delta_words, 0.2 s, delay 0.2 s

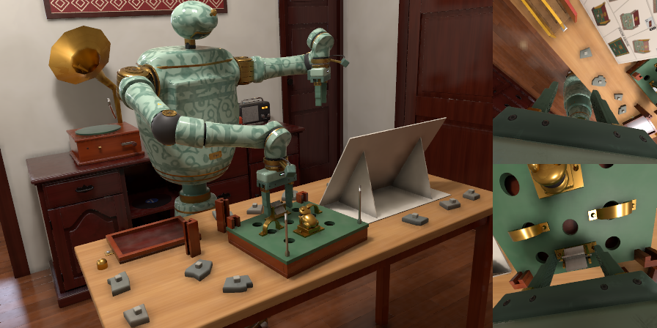R 63 474 1129, 1 100 0, -81 1 -59, 71. L 258 233 1524, 0 100 0, -40 0 -92, 62. Base. Camera 555, -2 29 96, 100 6 0

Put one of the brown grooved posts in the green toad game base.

R left 1 up 13 tipaway 0 close 1 L right 0 B500500500
